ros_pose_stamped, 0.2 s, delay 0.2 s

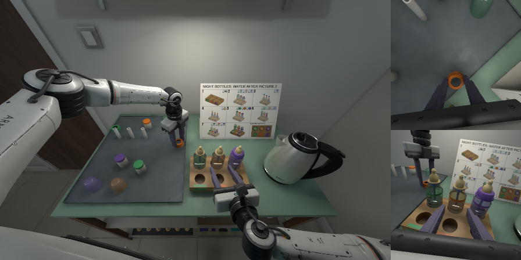R 435 -29 72, 85 31 -42, 34 -94 0, 63. L 565 195 46, 0 0 -100, 91 -42 0, 46. Base. Head 12 44. Camera 150 17 557, 70 15 -69, 21 -98 0
right_pose: {position: {x: 0.4352, y: -0.0294, z: 0.0718}, orientation: {x: -0.831, y: -0.148, z: -0.528, w: 0.094}}
right_gripper: {position: 0.0632}
left_pose: {position: {x: 0.5653, y: 0.1946, z: 0.0462}, orientation: {x: 0.843, y: 0.538, z: 0.000, w: 0.000}}
left_gripper: {position: 0.0457}
base: {forward: 0.0000, left: 0.0000, turn_left: 0.000}
head: {pan: 0.208, tilt: 0.768}

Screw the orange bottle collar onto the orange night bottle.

right_pose: {position: {x: 0.4683, y: -0.0173, z: 0.0716}, orientation: {x: -0.831, y: -0.148, z: -0.528, w: 0.094}}
left_pose: {position: {x: 0.5562, y: 0.1505, z: 0.1131}, orientation: {x: 0.840, y: 0.543, z: -0.001, w: 0.000}}
left_gripper: {position: 0.0418}
head: {pan: 0.206, tilt: 0.767}
